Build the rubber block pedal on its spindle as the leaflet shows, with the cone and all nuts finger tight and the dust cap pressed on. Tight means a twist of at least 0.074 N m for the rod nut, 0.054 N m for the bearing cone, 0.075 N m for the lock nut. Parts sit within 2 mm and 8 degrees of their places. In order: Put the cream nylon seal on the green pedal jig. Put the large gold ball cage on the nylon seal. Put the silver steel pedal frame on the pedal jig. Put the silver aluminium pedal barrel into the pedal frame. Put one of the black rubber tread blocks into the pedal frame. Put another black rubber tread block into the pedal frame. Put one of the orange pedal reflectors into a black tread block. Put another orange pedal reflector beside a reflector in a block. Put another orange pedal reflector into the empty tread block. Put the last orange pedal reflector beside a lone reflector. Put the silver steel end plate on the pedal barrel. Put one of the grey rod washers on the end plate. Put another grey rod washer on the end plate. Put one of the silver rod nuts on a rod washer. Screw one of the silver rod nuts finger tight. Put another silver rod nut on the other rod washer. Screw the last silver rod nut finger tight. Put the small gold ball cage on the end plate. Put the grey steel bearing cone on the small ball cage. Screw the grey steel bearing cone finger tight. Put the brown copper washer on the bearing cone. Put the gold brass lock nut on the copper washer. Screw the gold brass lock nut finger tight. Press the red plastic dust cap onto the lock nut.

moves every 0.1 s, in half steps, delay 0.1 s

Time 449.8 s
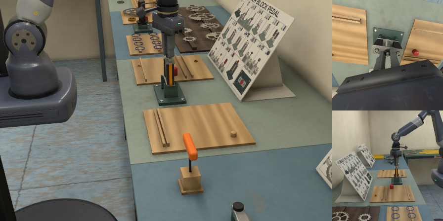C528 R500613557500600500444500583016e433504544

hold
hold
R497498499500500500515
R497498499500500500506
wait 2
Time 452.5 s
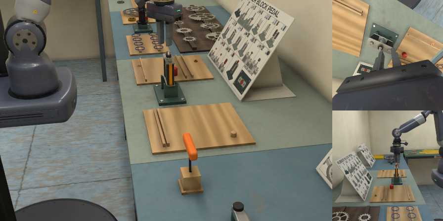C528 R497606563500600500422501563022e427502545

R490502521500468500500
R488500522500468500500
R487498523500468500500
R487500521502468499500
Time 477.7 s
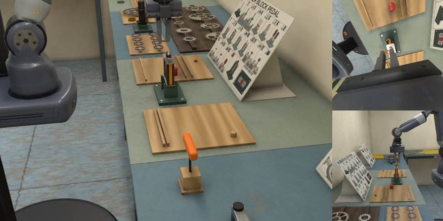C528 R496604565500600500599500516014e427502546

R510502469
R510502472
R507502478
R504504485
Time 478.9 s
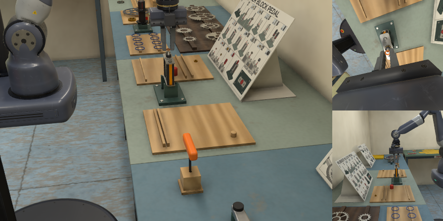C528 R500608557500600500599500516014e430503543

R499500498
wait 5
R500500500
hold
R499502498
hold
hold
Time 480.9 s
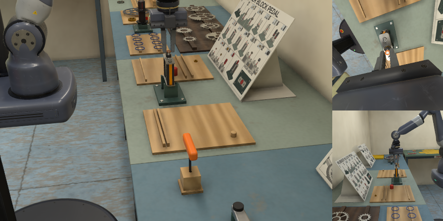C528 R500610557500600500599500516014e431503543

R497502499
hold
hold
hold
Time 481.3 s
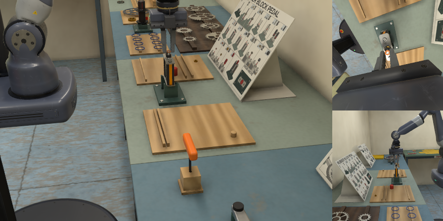C528 R500610557500600500599500516014e431503544

R499500498
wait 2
R499500498
R499504498
hold
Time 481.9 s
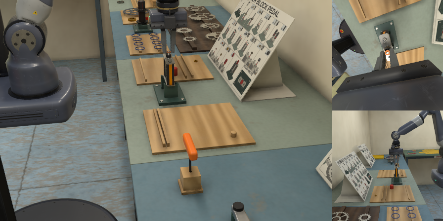C528 R500610557500600500599500516014e431504544

R499504498
R498504497
R498504497
hold
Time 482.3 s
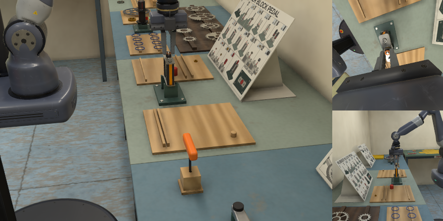C528 R500611557500600500599500516014e432504544

R498502497500500500508
hold
hold
hold
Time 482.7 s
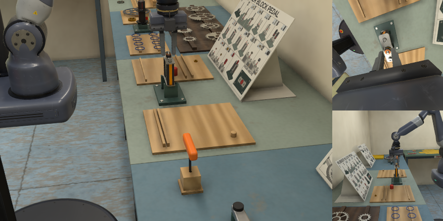C528 R500612556500600500599500516022e432504544

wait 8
R500494500
R500486500
R499474498
R500466500
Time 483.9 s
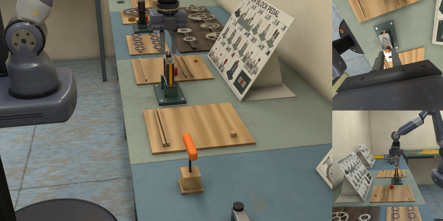C528 R500610557500600500599500516022e431504544

R502462506500496500500
R506464516500492500500
R510480529500486500500
R516500542500480500500
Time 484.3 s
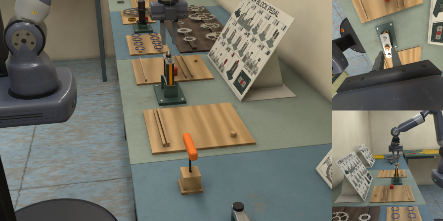C528 R500603558500600500598500519022e428502543

R521514553500474500500
R522518562500470500500
R524522568500468500500
R524526568500466500500
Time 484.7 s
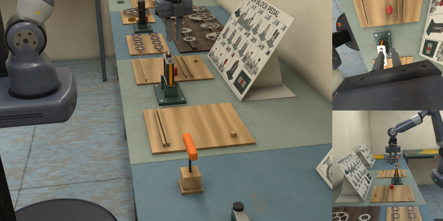C528 R504604568500600500594500534022e434505548

R524526568502466499500
R525524570502468499500
R525524570502468499500
R528524570500466500504
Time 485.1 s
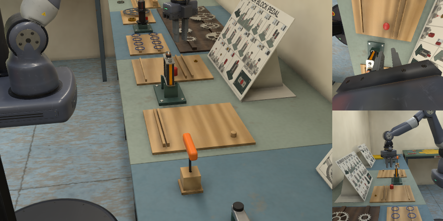C528 R510610584500600499582500557022e442511557

R525520570500466500500
R524520571502466499497
R523522574502468499500
R522524576502468499500
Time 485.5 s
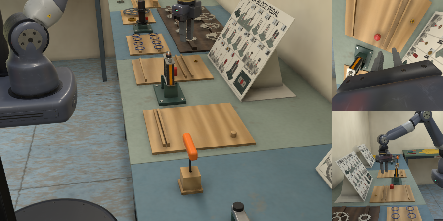C528 R516615600500600499565501576026e450519566

R523522574502468499500
R524522568502470499500
R521528553500474500500
R517536539500480500500
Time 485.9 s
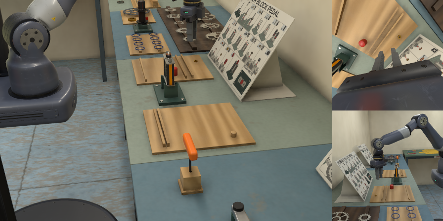C528 R521620616500600499544500590023e456531576

R511542527502488499504
R505546518
R504548514502500499497
R506550513
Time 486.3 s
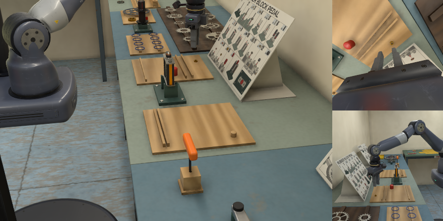C528 R525629625500600499532501595027e460540581

R503546512
R501538509
R499526506
R498514501
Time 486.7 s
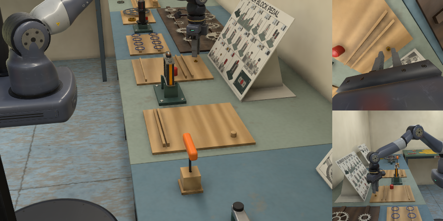C528 R526641628500600500533500595023e463547584

R499504498
hold
R499498498
hold
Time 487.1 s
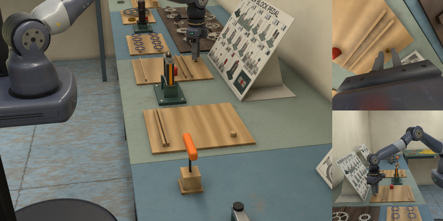C528 R526643629500600500533500595023e463548584

hold
R499500498
hold
R498504497
R496508498
R496510498500502500500
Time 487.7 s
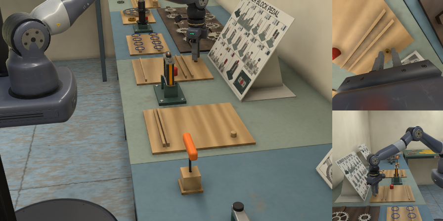C528 R526644629500600500533500595023e464549585

R499508498
R502504499
R502502499
R499500498
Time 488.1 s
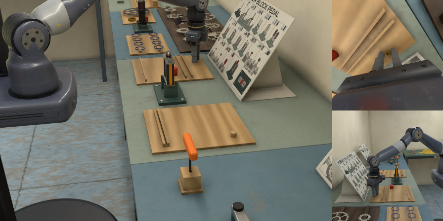C528 R526646629500600500533500594023e464550585

hold
hold
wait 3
R498498497500502500497
hold
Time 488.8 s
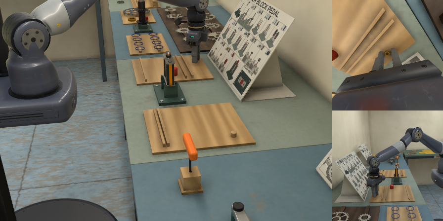C528 R526646629500600500533500594023e464550585

R498496497500500500497
R499496498500500500497
R499498498500500500497
R499498498500500500497
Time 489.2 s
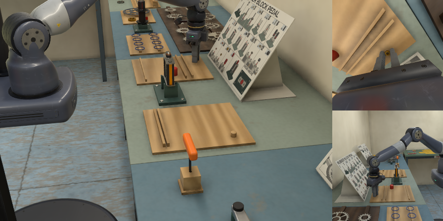C528 R526646629500600499534501594015e464550585

R498498497502500499497
R498498497502500499497
R499498498500500500497
hold
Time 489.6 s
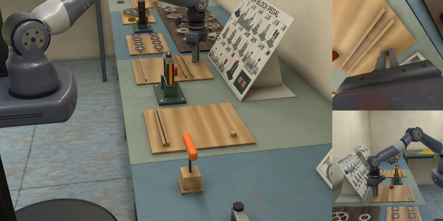C528 R526646629500600500534500594012e464550585

hold
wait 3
R498492497
R496484498
R496474498
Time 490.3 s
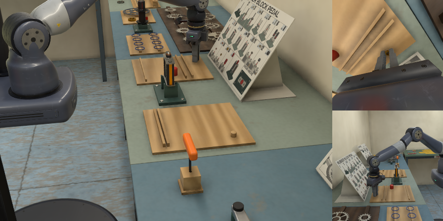C528 R526646629500600500534500594012e464550585

R497464499
R498452497
R496444491
R490444475500498500500
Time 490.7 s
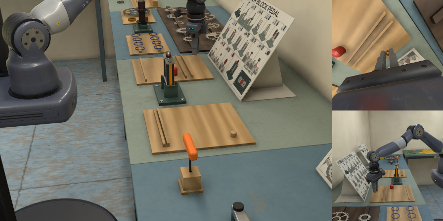C528 R526637629500600500534500594012e462546584

R483446461500496500500
R479452447500494500500
R475456435500492500500
R473460427501492502500
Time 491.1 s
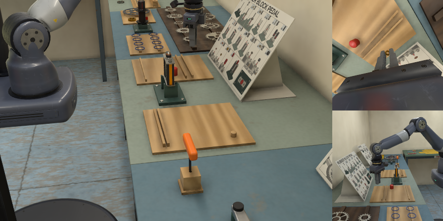C528 R522626619500600500531500595012e458535578

R471464425501492502500
R471462425498492501500
R471460428498492501500
R473462427500492500500
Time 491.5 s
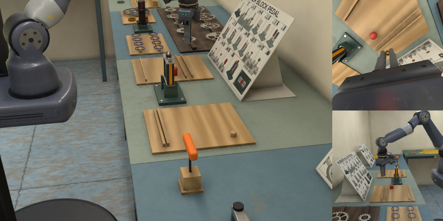C528 R516618603500600500525500597012e451522568

R471464425500492500500
R471462425500492500500
R473464427498492501500
R473464424498494501500
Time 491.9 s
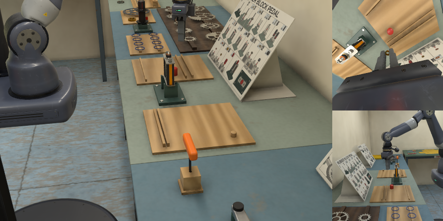C528 R510610588500600501519499598012e443512558

R472464422500494500500
R473466427500492500500
R474472433498492501500
R477484441498494501500
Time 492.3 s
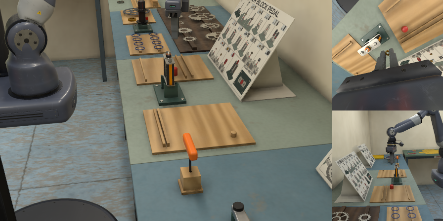C528 R505603571500600500513500599012e434506549

R480496448500496500500
R484506455500496500500
R485512460
R489516469500498500500
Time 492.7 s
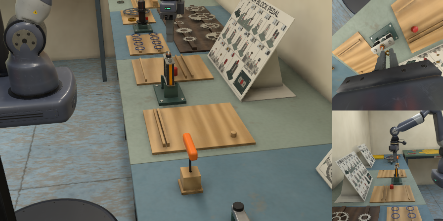C528 R501603561500600500510500600012e429503545

R494518480
R496518491498498501500
R497518495
R499514498
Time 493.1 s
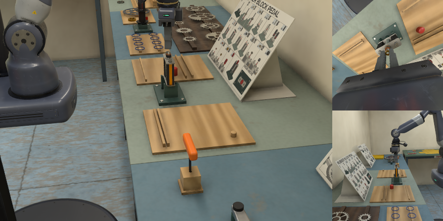C528 R500606557500600500508500600012e429503543

R500508500
hold
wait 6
R501500497
R501502497
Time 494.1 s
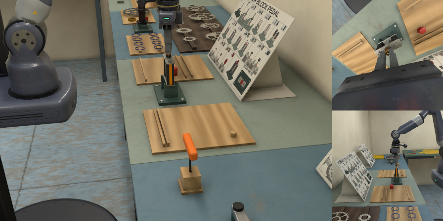C528 R500609557499600500508500600012e431503544

R499504498
R497504499
hold
hold
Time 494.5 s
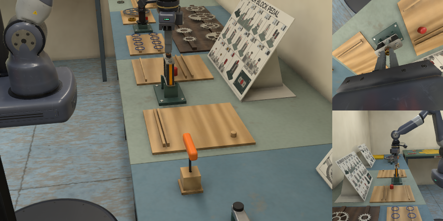C528 R500609557499600500508500600012e431503544

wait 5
R500500500
R500502500
hold
R499502498
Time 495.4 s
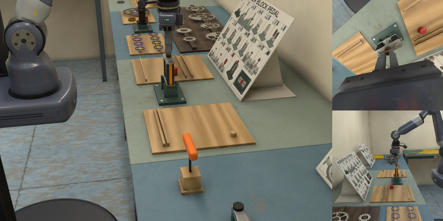C528 R500610557499600500508500600012e431504544

R499502498
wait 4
R499502498
hold
R499504498
R499506498
hold
hold
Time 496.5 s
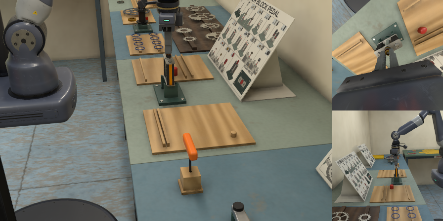C528 R500610557500600500508500600012e432504544

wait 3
R499506498500522500497
R499508498500546500500
R499508498500570500497
R498506497500592500500
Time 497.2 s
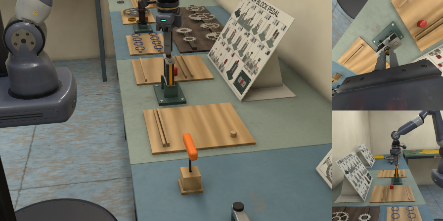C528 R500610557500600500531500595012e432504544

R498506497500600500500
R498508497500600500497
R498508497498602501497
R498508497498602501500
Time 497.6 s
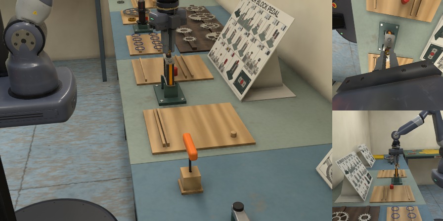C528 R500610557501600500587499549012e431504544

R499508498500602500497
R499506498500600500500
R499506498501602502497
R499506498501602502497
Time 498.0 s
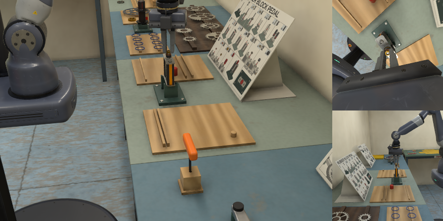C528 R500610557500600500597500474012e431504544

R499506498500602500500
R499506498500602500500
R499506498500602500500
R497506499501602502497
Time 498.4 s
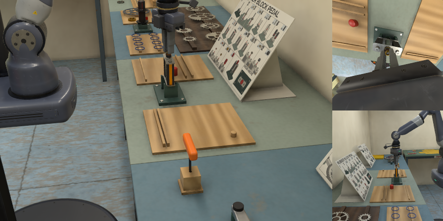C528 R500610557500600500551500414012e431504544

R497504499501600502500
R499504498500602500500
R499504498500602500500
R500504500500602500500
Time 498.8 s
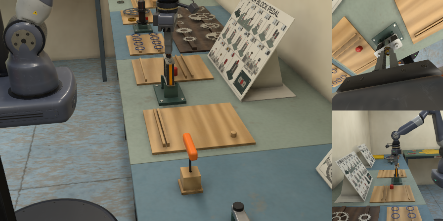C528 R500610557500600500478500403012e431504544

R500504500500602500500
R500504500500602500500
R499504498500602500500
R499504498500602500500
